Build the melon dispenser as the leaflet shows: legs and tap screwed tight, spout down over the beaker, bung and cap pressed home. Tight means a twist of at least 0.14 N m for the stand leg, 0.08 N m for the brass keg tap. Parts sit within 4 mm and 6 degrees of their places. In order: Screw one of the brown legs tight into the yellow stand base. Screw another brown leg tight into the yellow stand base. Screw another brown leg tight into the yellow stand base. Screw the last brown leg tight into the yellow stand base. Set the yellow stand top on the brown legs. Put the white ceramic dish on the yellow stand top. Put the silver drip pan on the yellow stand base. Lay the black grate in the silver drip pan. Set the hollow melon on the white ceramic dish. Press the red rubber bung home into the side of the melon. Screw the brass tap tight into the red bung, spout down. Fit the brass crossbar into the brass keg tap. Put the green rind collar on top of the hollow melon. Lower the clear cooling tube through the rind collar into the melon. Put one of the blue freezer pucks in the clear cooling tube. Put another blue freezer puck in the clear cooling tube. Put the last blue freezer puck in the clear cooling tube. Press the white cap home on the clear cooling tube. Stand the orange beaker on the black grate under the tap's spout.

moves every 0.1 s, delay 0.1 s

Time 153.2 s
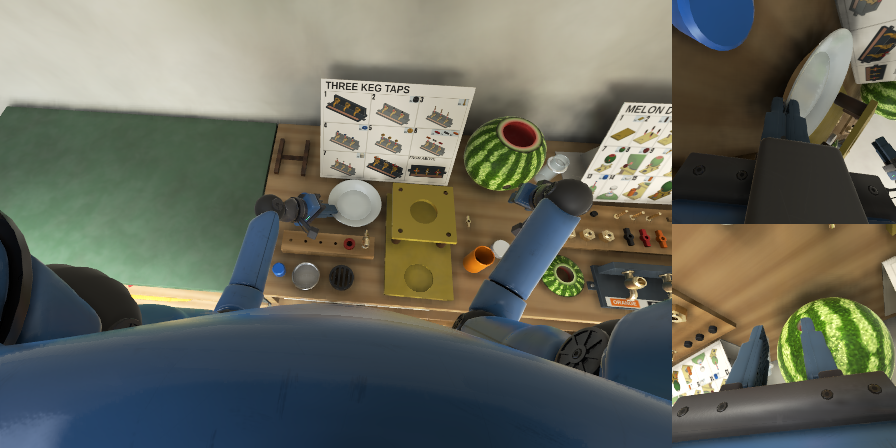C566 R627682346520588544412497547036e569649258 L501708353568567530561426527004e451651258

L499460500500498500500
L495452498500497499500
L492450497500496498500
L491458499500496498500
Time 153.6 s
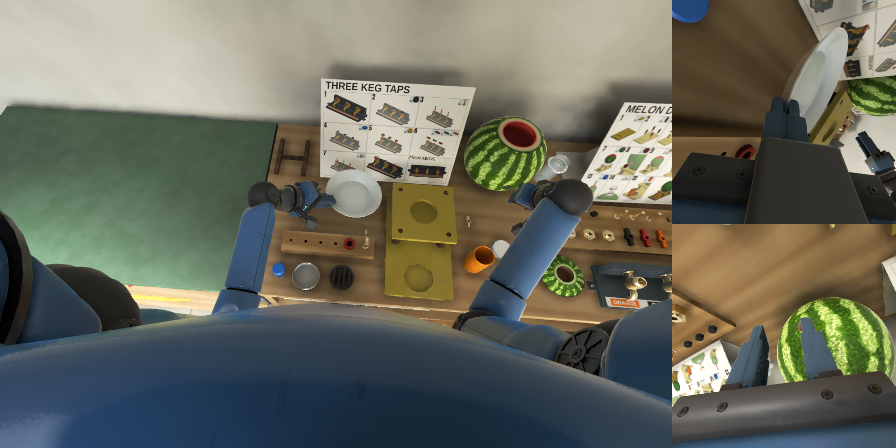C566 R627681346520588544412497547036e569649258 L499688353566567533560426531004e450651254

L493467502501498497500
L502474502502501496500
L513477500503504495500
L527475496503509495500
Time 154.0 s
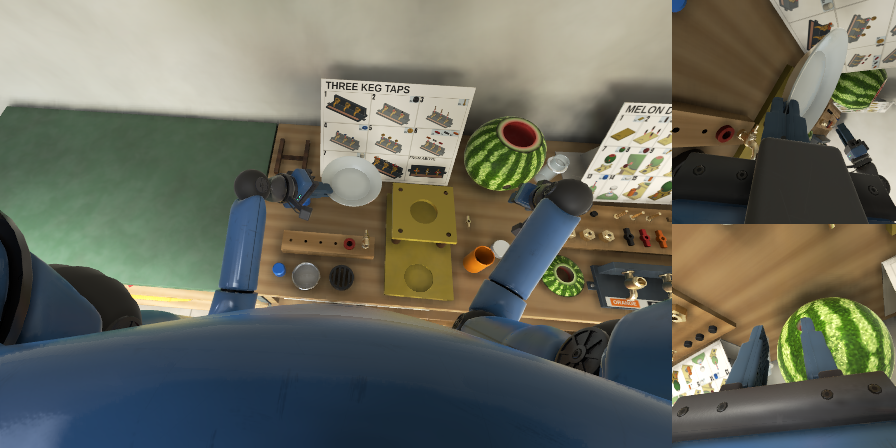C566 R627681346520588544412497547036e569649258 L500676353569563534557423529004e450651254

L537473493503513496500
L537480494503515498500
L533490496502517500500
L531501496500518500500
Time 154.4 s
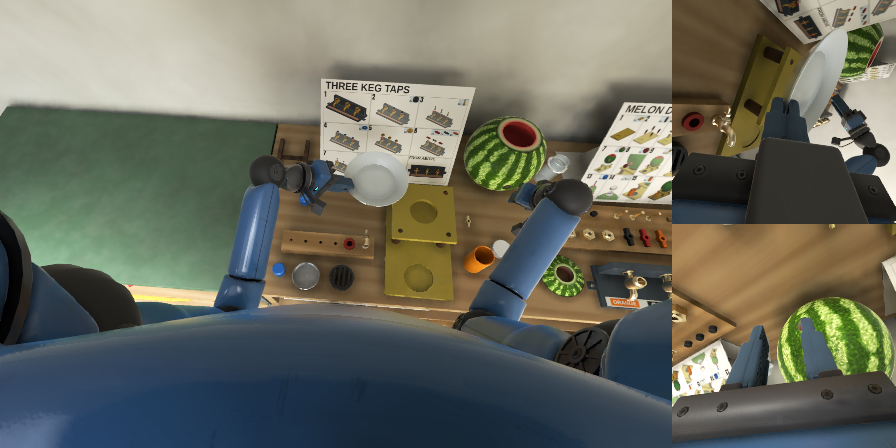C566 R627681346520588544412497547036e569649258 L515667351577561519560421512004e452650264

L531509496498518499500
L529516496498517498500
L525520496498514498500
L516521496499510499500
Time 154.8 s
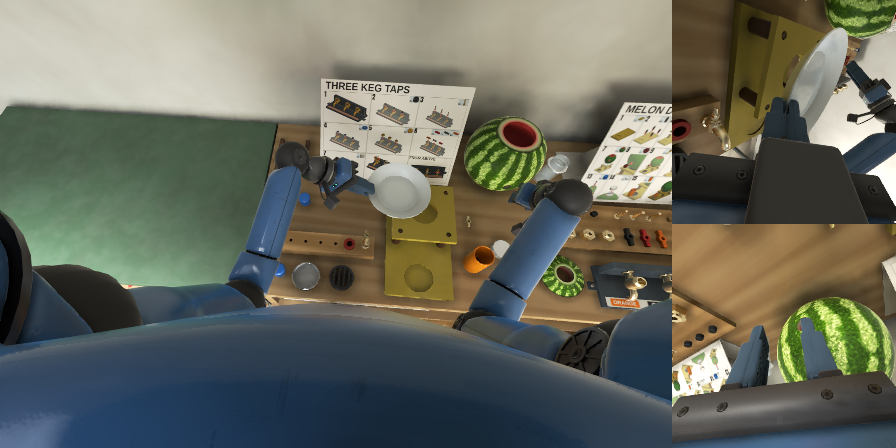C566 R627681346520588543412497547036e569649258 L528674349580560497560420499004e457648275

L508518497501506499500
L502510498
L500503499
hold
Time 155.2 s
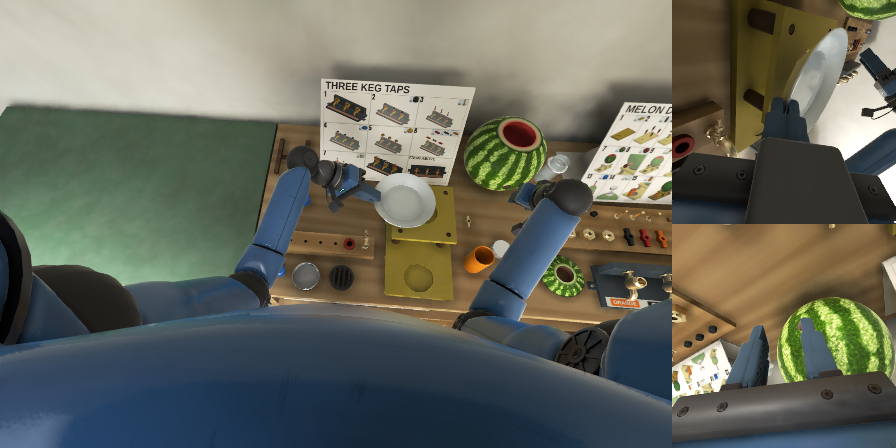C566 R627681346520588544412497547036e569649258 L530680348580559493559420495004e458647276

hold
L510502499500500499500
L521505498500500498500
L528506497
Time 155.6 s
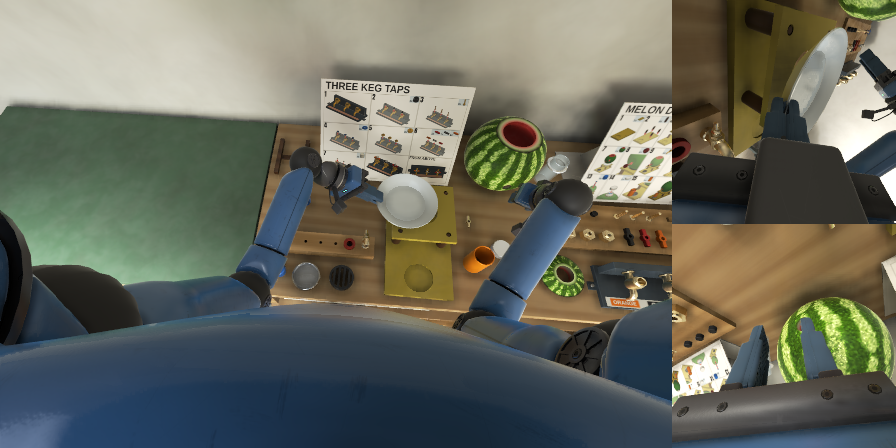C566 R627681346520588544412497547036e569649258 L535681348581559493558419496004e459647277

L531507497500500498500
L527506497
L519505498
L510508499
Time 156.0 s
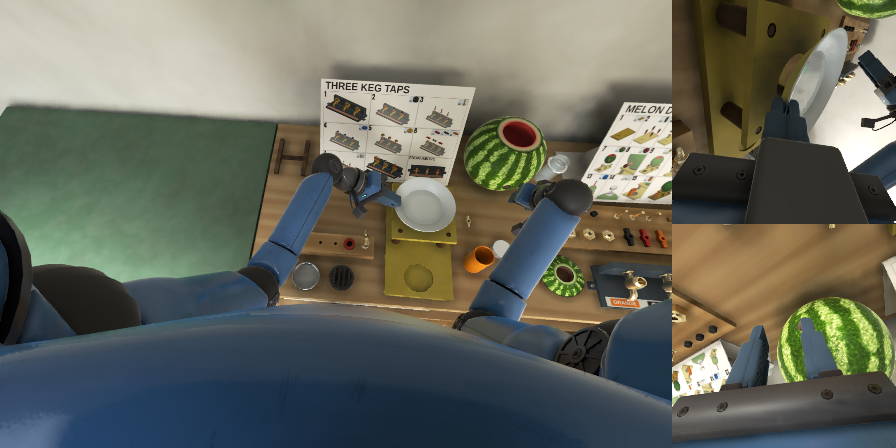C566 R627682346520588544412497547036e569649258 L547684347581558493557418496004e463646279

L503510499
L500506499
hold
hold
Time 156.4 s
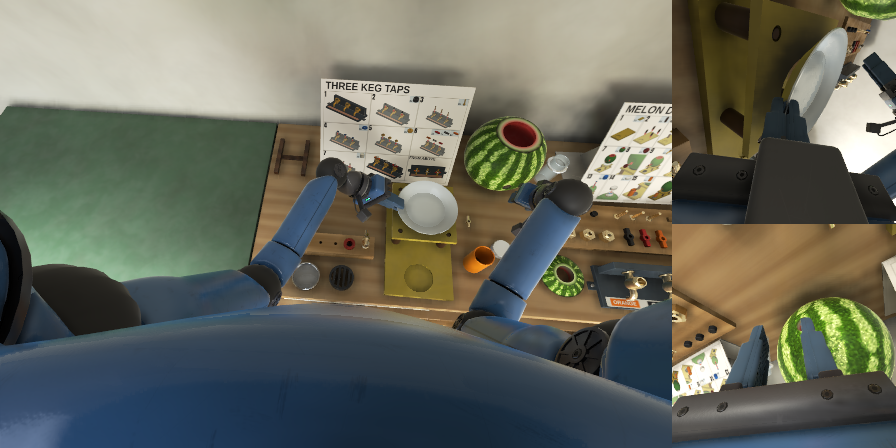C566 R627681346520588544412497547036e569649258 L548687346582558493557418496004e464646279

L499501501
L499502503
L500502502
L500503500
L500505500
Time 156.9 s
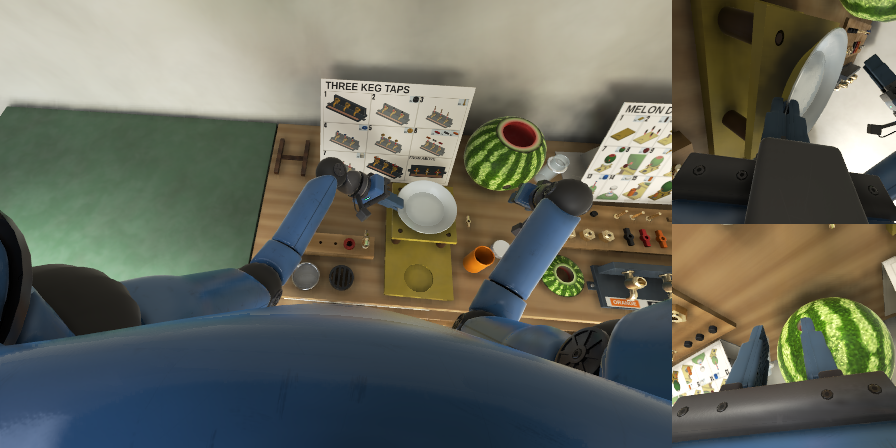C566 R627681346520588544412497547036e569649258 L547688347582558493557418496004e464645280

L500506500
hold
hold
L499500499
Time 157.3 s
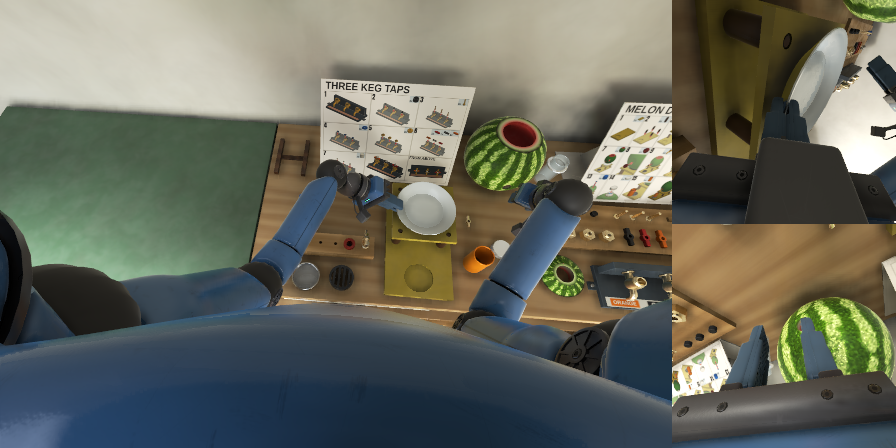C566 R627681346520588544412497547036e569649258 L547690347582557493557418495004e464645280

hold
L500501499500500500515
L500501500500500500507
hold
hold
